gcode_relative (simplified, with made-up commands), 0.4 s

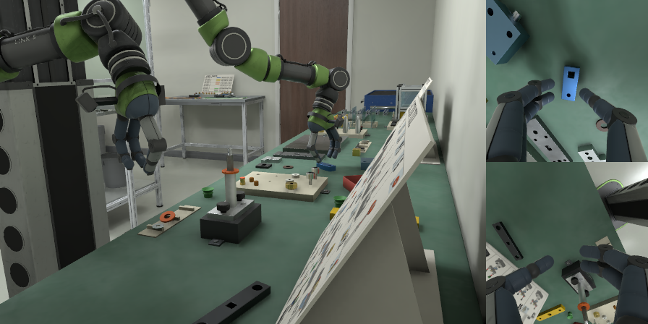R 323 -197 162, 0 0 -100, -87 50 0, 35, tips 0 -27 130, 12 25 130, -12 25 131. L 469 526 43, 12 11 -99, -58 -80 -16, 38, tips 0 28 146, 12 -27 147, -12 -27 147. Base. Camera 711 -693 313, -39 89 -23, 92 39 -3

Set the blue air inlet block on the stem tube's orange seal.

T1 G91 G1 X-0.2 Y0.1 Z0.1 A0.0 B0.0 C0.0 S34.8
T2 G91 G1 X-1.0 Y0.5 Z-0.5 A-0.4 B0.6 C0.1 S37.6
